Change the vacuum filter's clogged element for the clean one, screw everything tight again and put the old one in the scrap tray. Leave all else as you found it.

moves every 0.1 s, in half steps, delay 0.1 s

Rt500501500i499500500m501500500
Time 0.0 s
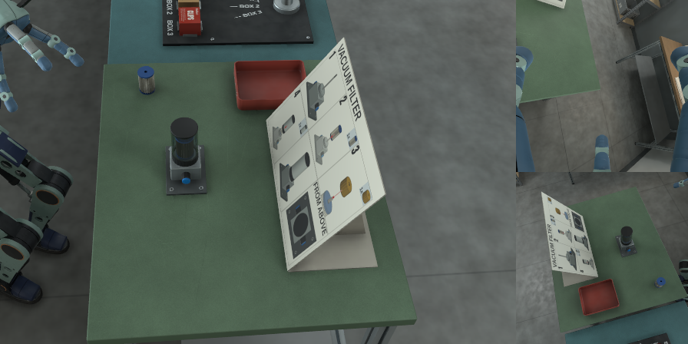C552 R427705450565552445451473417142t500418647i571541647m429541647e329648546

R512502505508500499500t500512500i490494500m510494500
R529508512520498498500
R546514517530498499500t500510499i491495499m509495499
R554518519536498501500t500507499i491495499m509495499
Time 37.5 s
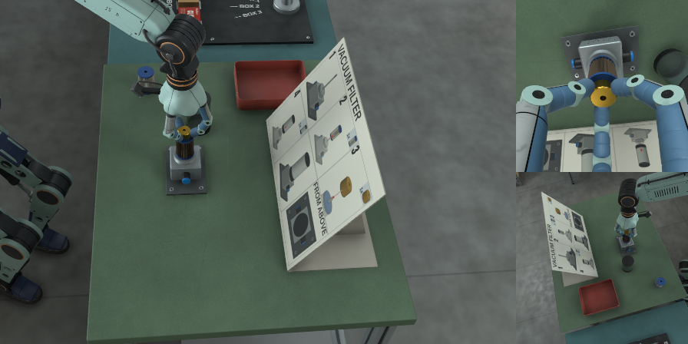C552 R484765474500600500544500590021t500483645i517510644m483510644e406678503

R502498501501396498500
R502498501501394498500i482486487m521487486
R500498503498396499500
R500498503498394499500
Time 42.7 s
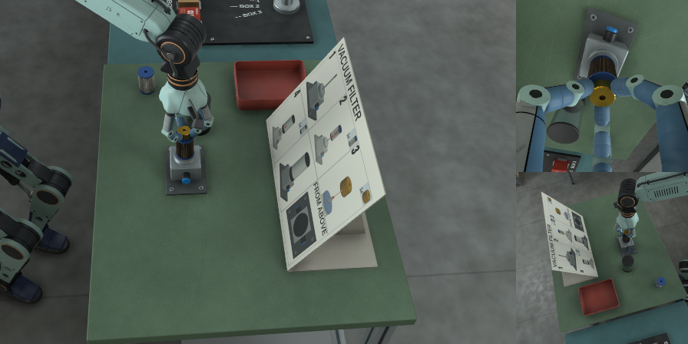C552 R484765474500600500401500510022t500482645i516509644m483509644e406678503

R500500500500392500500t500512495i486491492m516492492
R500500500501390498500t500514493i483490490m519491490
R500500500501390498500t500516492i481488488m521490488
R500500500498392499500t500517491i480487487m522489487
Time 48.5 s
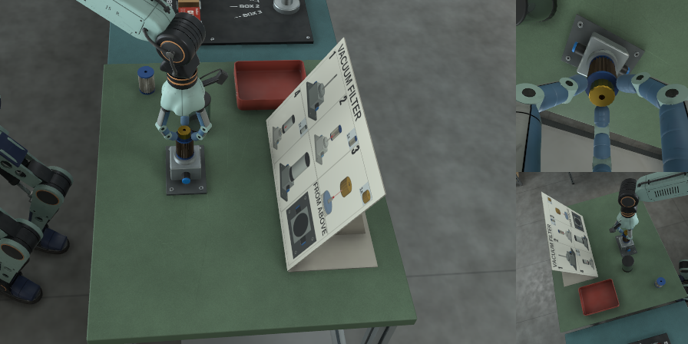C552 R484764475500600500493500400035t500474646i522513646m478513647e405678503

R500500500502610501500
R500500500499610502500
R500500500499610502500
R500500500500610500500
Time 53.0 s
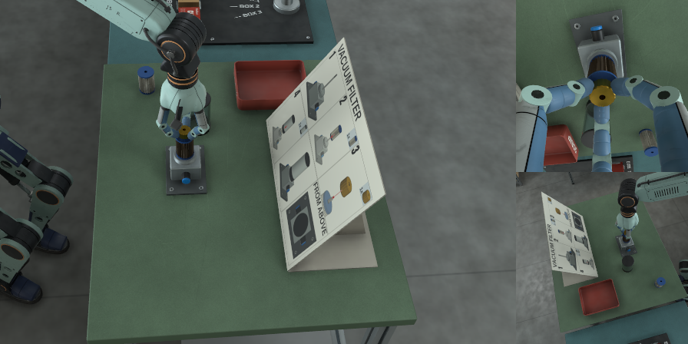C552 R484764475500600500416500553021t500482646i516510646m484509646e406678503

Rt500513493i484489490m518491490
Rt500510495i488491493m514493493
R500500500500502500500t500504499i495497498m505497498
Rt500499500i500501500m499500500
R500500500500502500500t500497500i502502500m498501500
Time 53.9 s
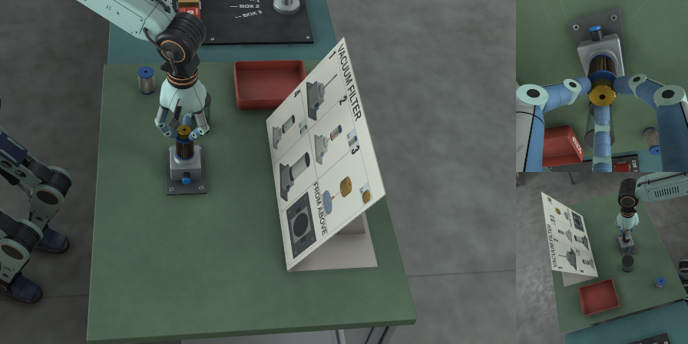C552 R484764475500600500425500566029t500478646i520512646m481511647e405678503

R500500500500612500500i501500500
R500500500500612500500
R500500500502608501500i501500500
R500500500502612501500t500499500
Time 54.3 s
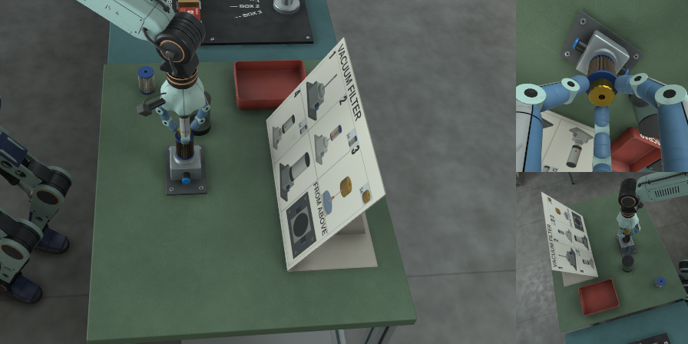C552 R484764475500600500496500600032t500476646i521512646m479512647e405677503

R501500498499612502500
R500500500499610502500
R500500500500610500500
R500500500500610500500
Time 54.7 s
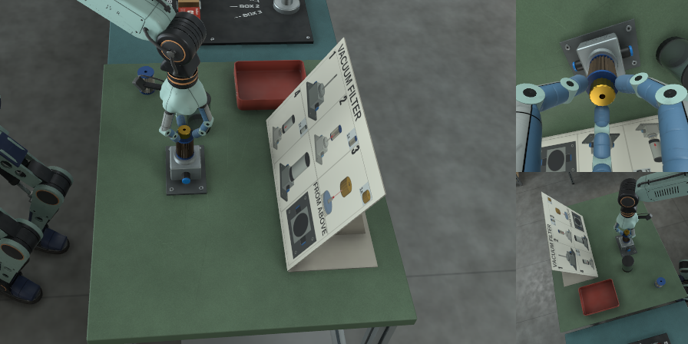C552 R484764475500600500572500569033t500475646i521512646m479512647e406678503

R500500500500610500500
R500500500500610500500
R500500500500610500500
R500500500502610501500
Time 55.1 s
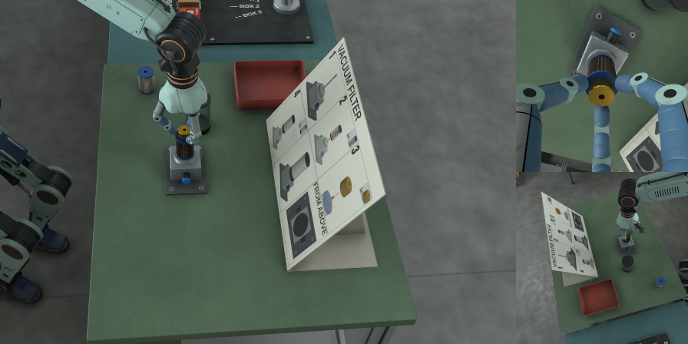C552 R484764475500600499600500493033t500475646i521512646m479512647e405678503

R500500500502610501500
R500500500500610500500
R500500500500612500500
R500500500500610500500
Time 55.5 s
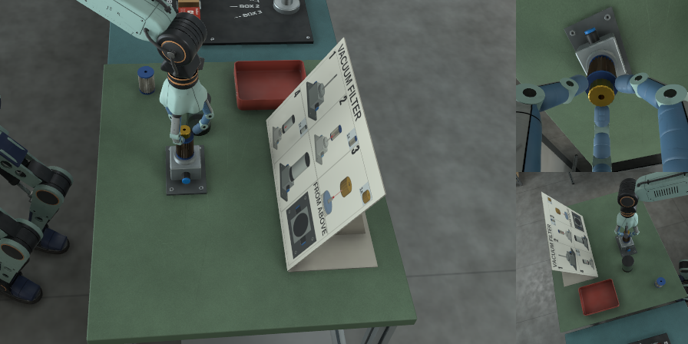C552 R484764475500600500562500421033t500475646i521512646m479512647e406678503

R498500499500610500500
R500500500500612500500
R500500500500610500500
R500500500499610502500
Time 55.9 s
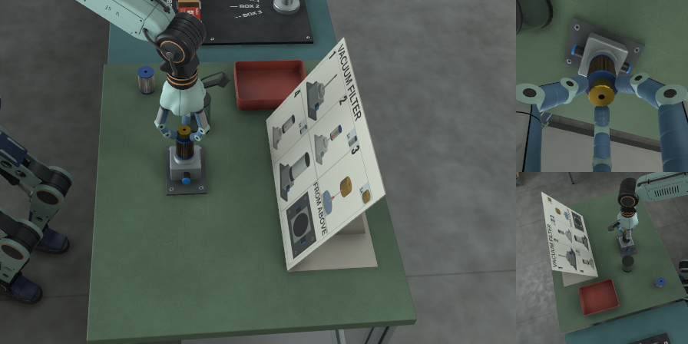C552 R484764474500600500483500401033t500475646i521512646m479512647e405678503

R500500500499610502500
R500500500500610500500
R500500500500610500500
R500500500500610500500
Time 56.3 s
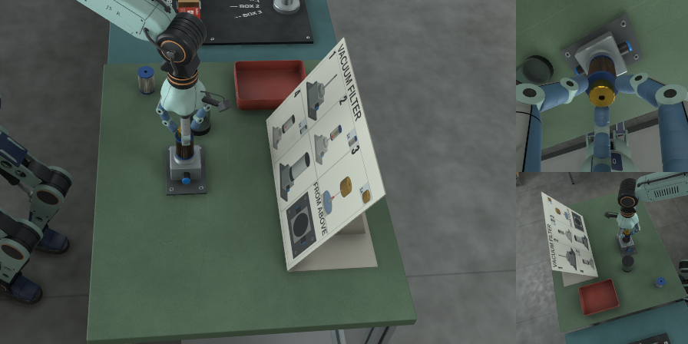C552 R484764474500600500416500446033t500475646i521512646m479512647e406678503

R499500502500602500500
R500500500500562500500
R500500500500522500500
R500500500500504500500
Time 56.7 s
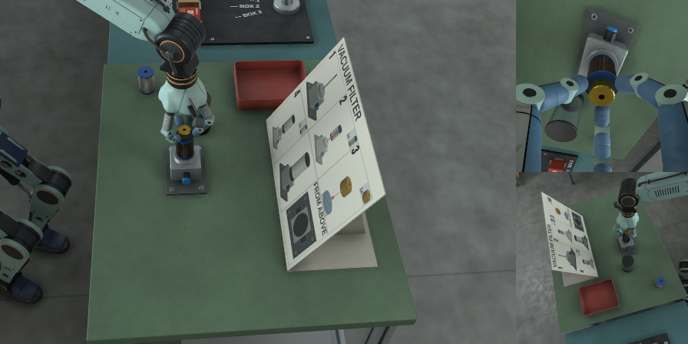C552 R484764475500600500401500512033t500475646i521512646m479512647e405677503

hold
Rt500504500i496498500m504498500
hold
R500500500500498500500t500504500m504498500
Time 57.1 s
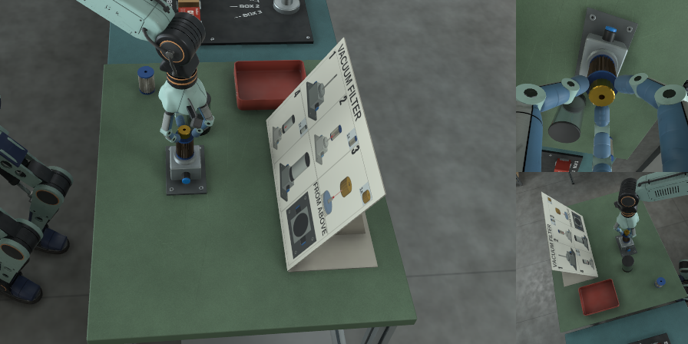C552 R484764475500600500401500514029t500477646i520511646m481511647e405677503

R500500500500496500500t500504500i496498500m504497500
R500500500500490500500t500504500i496498500m501500500
R500500500500452500500t500503499i496497498m505497498
R500502500500412500500t500510495i486492492m516491491
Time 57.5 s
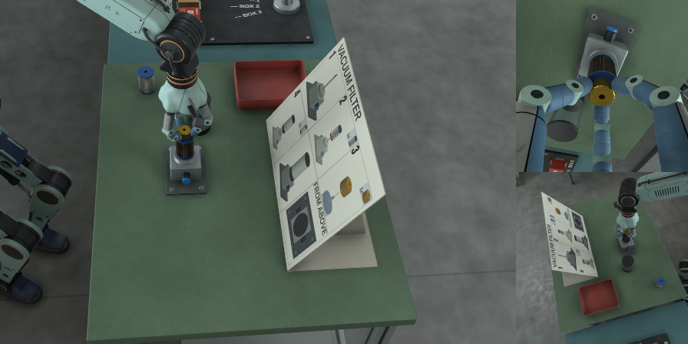C552 R484764475500600500400500506024t500480647i517510647m482510647e405677503

R500502500500392500500t500517491i479487486m524487485
R500500500500390500500t500520489i476485483m527486482
R500498500500390500500i477485484
R500498500500390500500
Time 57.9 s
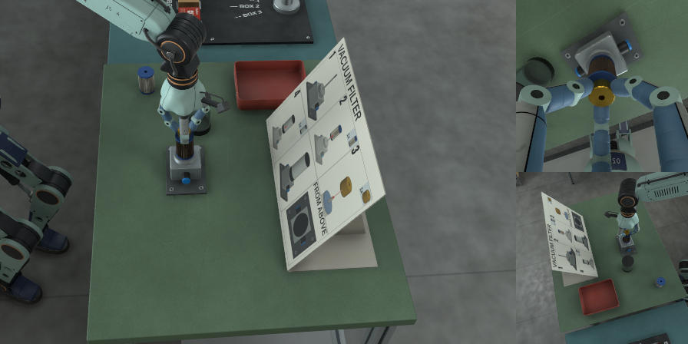C552 R484764474500600500426500433021t500481646i515510645m484509646e406678503

R500498500501390498500
R500498500501390498500
R500498500500388500500
R500498500500390500500
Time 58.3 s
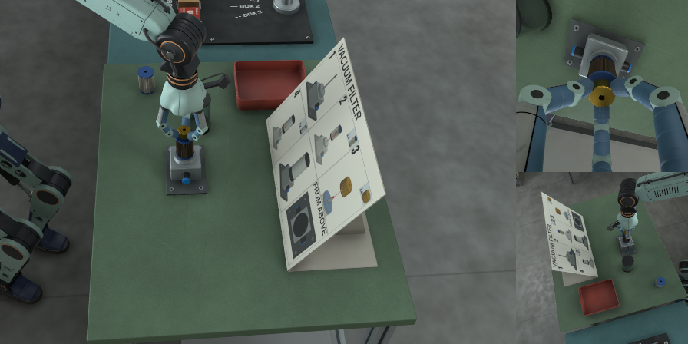C552 R484764475500600500501500400021t500481645i515510645m484509646e406678503

R500498500501390498500
R500498500501388498500
R500498500500388500500
R500498500500390500500
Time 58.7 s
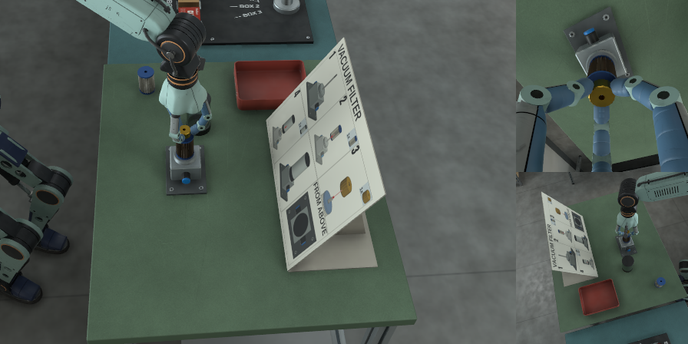C552 R484764475500600500575500434021t500481645i515510645m484509646e406678503

R500498500500390500500
R500498500501388498500
R500498500501390498500
R500498500498388499500
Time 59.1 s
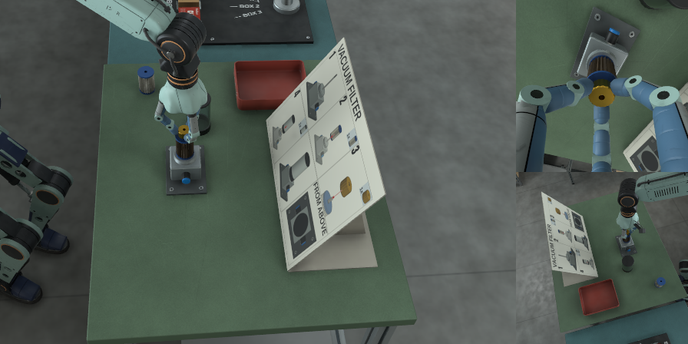C552 R484764475500600500599500511021t500481645i516510646m484509646e406678503

R500498500498390499500
R500498500500390500500
R500498500500390500500
R500498500500390500500
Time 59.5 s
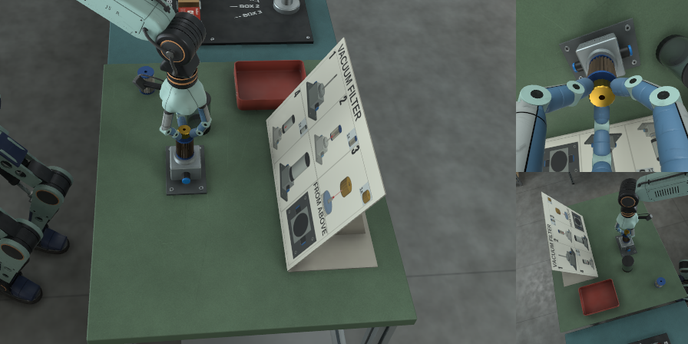C552 R484764475500600500558500581021t500482645i516510646m484509646e405678503

R500498500500390500500i477485484m526487483
R500498500500390500500
R500498500501390498500
R500498500501390498500
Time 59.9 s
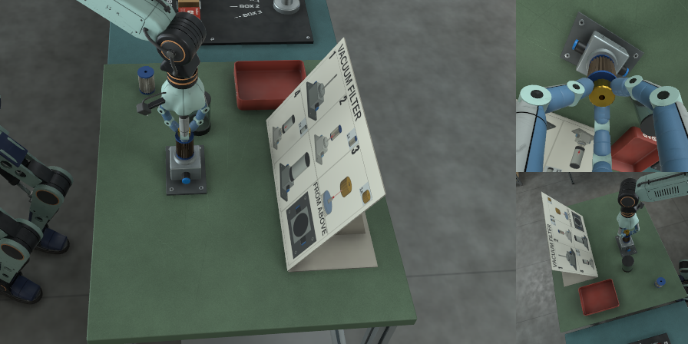C552 R484764475500600500479500598021t500482645i516509646m484509646e406678503

R500498500500390500500
R500498500498398499500
R500498500498436499500
R500498500500476500500
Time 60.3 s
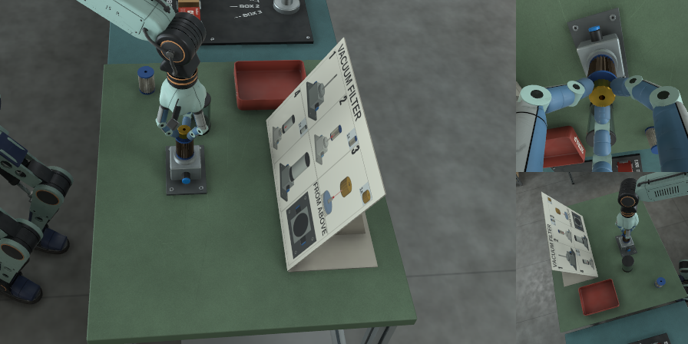C552 R484764475500600500417500556021t500482645i516509646m484509646e405678503

Rt500516492i480486487m523488486
Rt500512494i484489491m518491490
Rt500509496i488491493m514493493
Rt500503499i495497498m505498498
R500500500500502500500t500499500i500501500m499500500
Rt500497500i502501500m498501500
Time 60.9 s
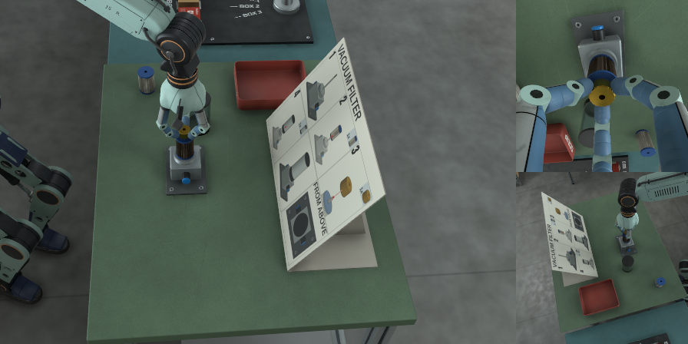C552 R484764475500600500415500552022t500481646i517510646m484510646e405678503

R500500500500510500500i502501500m498501500
R500500500500548500500
R500500500500588500500
R500500500500608500500
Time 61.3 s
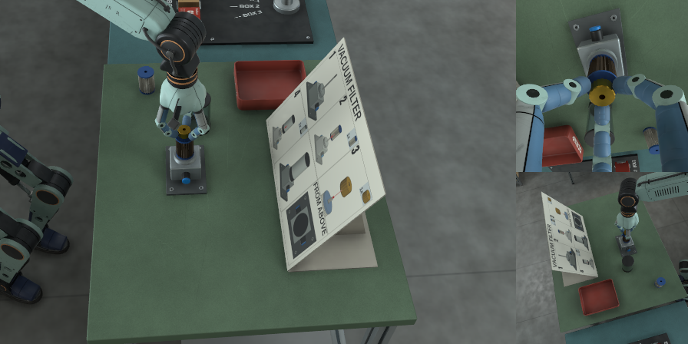C552 R484764475500600500424500566028t500478646i519511646m481511646e405677503

R500500500500612500500i501501500m498501500
R500500500500610500500t500498500i502501500
R500500500502608501500i502501500m498501500
R500500500502608501500t500498501
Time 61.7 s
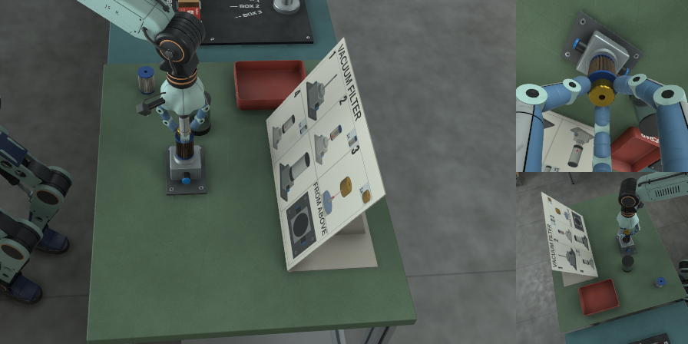C552 R484764475501600500497500600030t500477646i520512646m480512647e405677503

R501500498499610502500
R500500500499610502500i501500500
R500500500500612500500
R500500500500610500500
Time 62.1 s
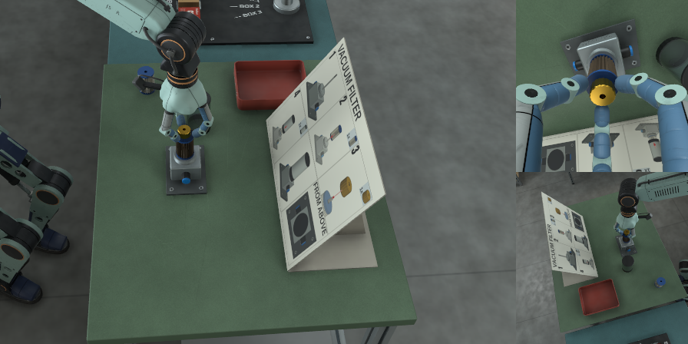C552 R484764474500600499572500570033t500475647i521512646m479512647e405678503

R500500500502612501500
R500500500502610501500
R500500500500612500500
R500500500500612500500
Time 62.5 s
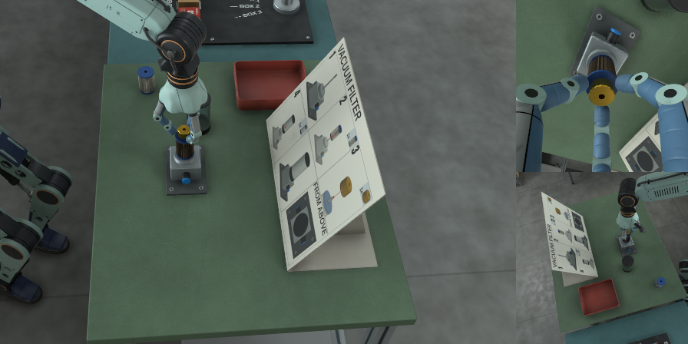C552 R484764474500600500600500494033t500475647i522512646m479512647e406678503

R500500500500610500500
R500502500500610500500
R500500500500610500500
R500500500500612500500
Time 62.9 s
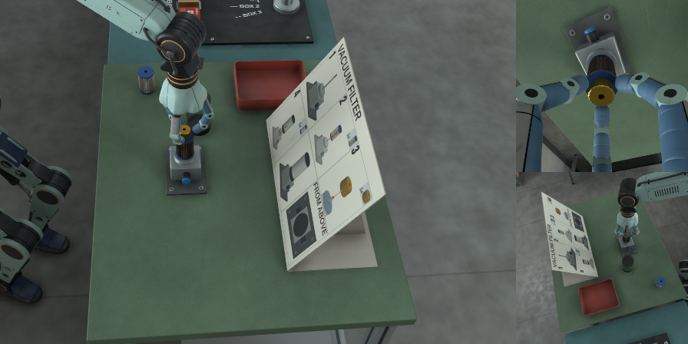C552 R484764474500600500562500422033t500475647i522512646m479512647e406678503

R500500500500610500500
R500500500500610500500
R500500500500608500500
R500500500502612501500
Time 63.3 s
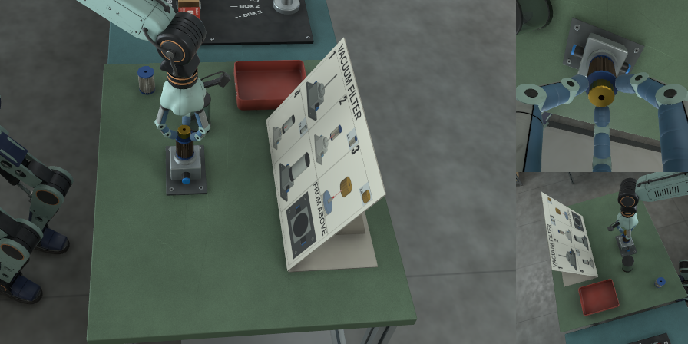C552 R484764474500600500484500401033t500475647i522512646m479512647e405678503

R500500500502610501500
R500500500499612502500
R499500502499610502500
R499500502500610500500
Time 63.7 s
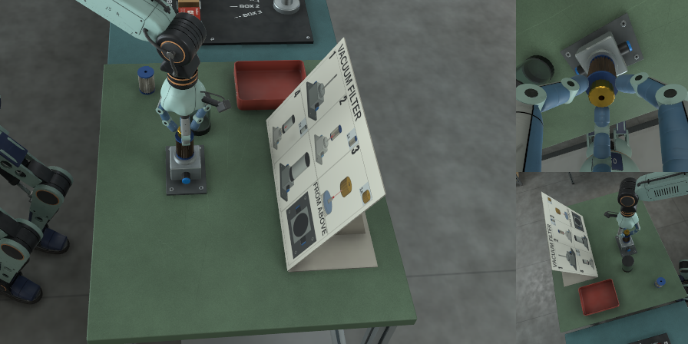C552 R484764474500600500416500446033t500475647i522512646m479512647e406678503

R500500500500604500500
R500500500500566500500
R500500500
hold
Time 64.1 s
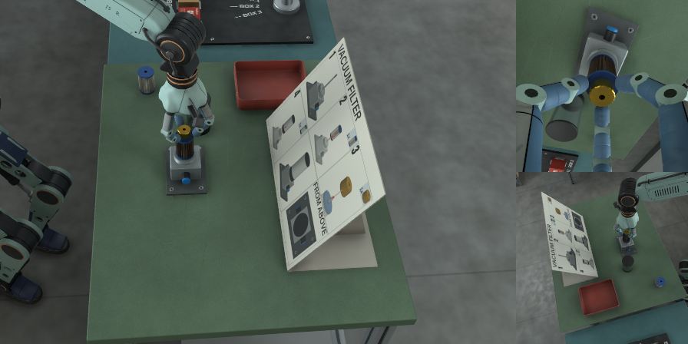C552 R484764475500600500401500512033t500475647i522512646m479512647e405678503

R500500500500500500500
hold
Rt500505500i496498500m504498500
hold
R500500500500498500500t500506500i496498500m504498500
R500500500500496500500t500503500i496498500m504497500
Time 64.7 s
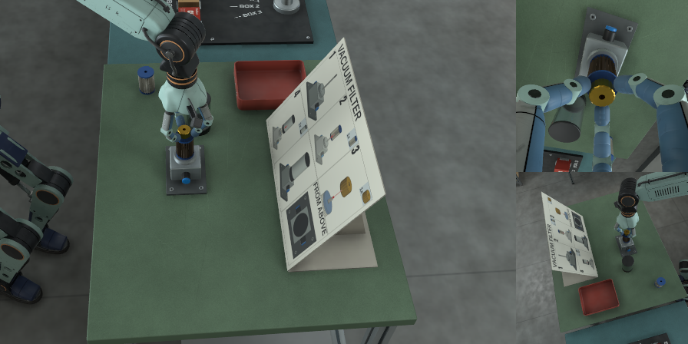C552 R484764475500600500401500514027t500479647i519511646m481511647e405677503

R500500500500490500500t500500499i498499500m502499500
R500500500500454500500t500509496i490494495m510494495
R500500500500414500500t500517492i481489489m519489489
R500500500500394500500t500523488i475484483m526486482
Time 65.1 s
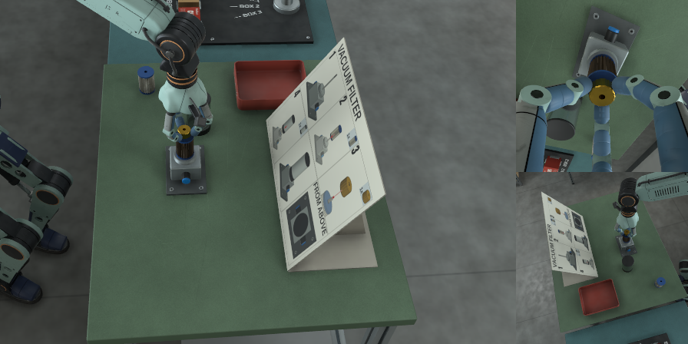C552 R484764475500600500400500498023t500480647i517510647m483509647e405678503

R500500500500390500500
R500498500500392500500t500521489
R500498500501392498500t500520489i477484484
R498498499501392498500
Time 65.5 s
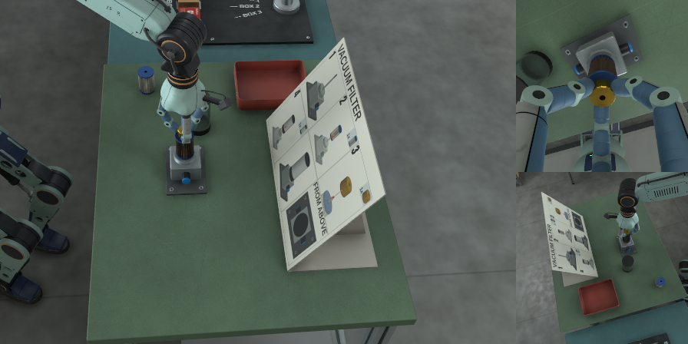C552 R484764475499600500433500426021t500482646i516510646m484509646e406678503

R498498499498392499500
R500498500498390499500
R501498498500390500500
R501498498500392500500
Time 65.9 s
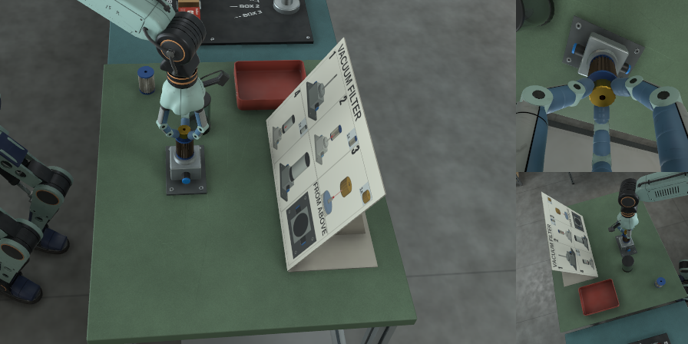C552 R484764475500600500508500400021t500482646i516510646m484509646e405677503

R501496498500394500500i477484484m526488484
R500494500500394500500
R500494500501392498500
R500492500501390498500
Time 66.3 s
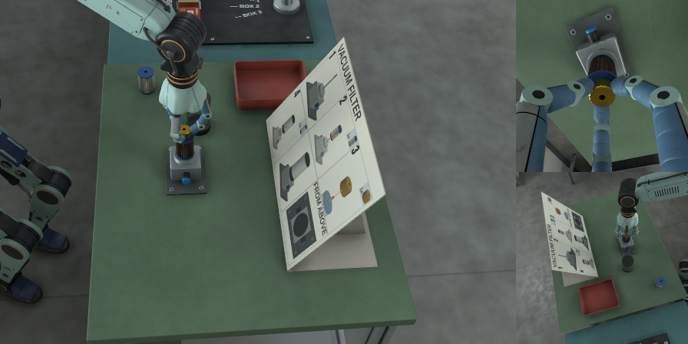C552 R484764475500600500578500437021t500482646i516510646m484509646e405678503

R500490500500400500500
R502490501500438500500
R500492500500476500500
R500492500
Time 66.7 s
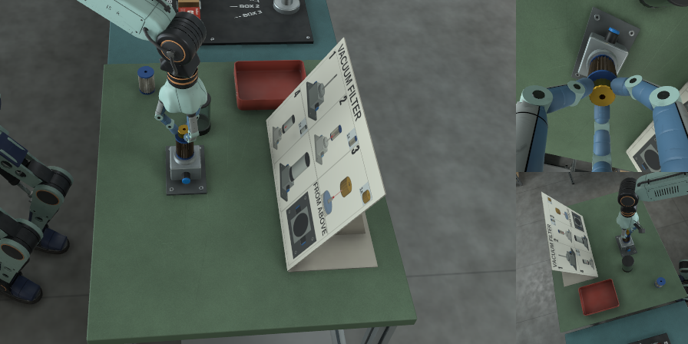C552 R484764474500600500600500500021t500482646i516510646m484509646e405678503

hold
Rt500516492i482487488m519490488
Rt500505498i493495497m507496497
R500494500498502499500t500499500i501501500m499501500
R500498500t500497500i502502500m497502500
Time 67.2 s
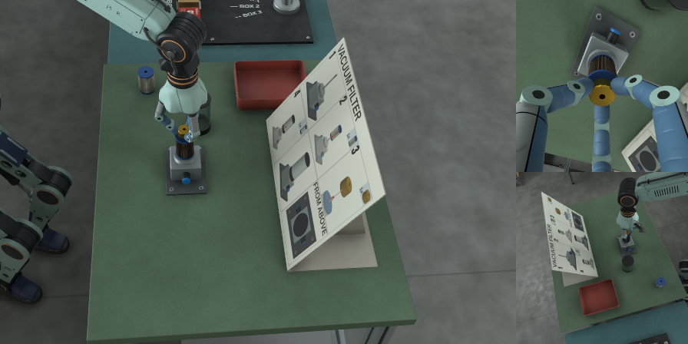C552 R484764474500600500600500502022t500481646i517509646m484509646e405678503

R499500502500510500500t500497499i503502499m496503499
R500504500502544501500m497502500
R500504500502580501500t500498500i502501500
R500504500500596500500
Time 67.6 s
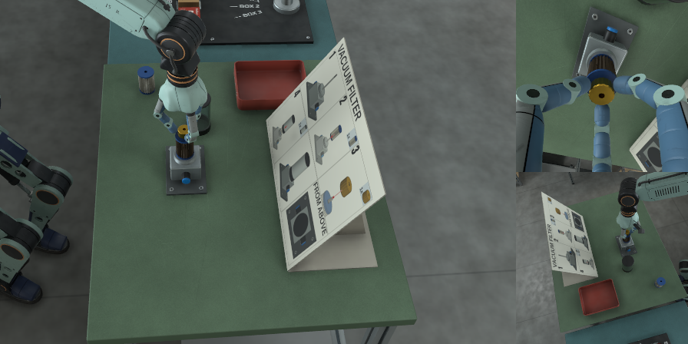C552 R484763475500600500599500486029t500477646i520511646m480512646e405678503

R499502502500600500500t500498500m499501500
R499500502500602500500t500499500i501501500
R498500499500600500500m499500500
R500500500500600500500
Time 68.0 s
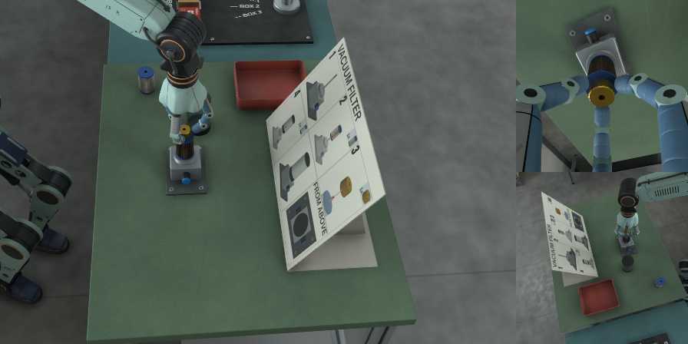C552 R484764475500600500563500423032t500475646i521512646m479512646e405677503

R500500500502602501500
R500500500502600501500
R500500500499602502500
R500500500499600502500
